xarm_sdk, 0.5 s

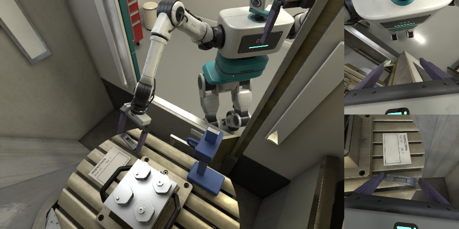R 439 -690 16, 28 -41 -87, -83 -56 0, 124. L 303 -37 354, 0 0 -100, 0 100 0, 128. Camera 865 -552 732, -60 9 -80, 18 98 -2
right.set_servo_cartesian([439.4, -690.2, 16.4, 180.0, -29.9, -55.6])
right.set_gripper_position(825)
left.set_servo_cartesian([302.7, -36.9, 354.1, -180.0, 0.0, -180.0])
left.set_gripper_position(850)

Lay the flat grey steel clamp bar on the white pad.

right.set_servo_cartesian([439.2, -690.3, 16.3, 179.9, -29.8, -55.6])
right.set_gripper_position(630)
left.set_servo_cartesian([302.8, -37.0, 354.0, -180.0, 0.0, -180.0])
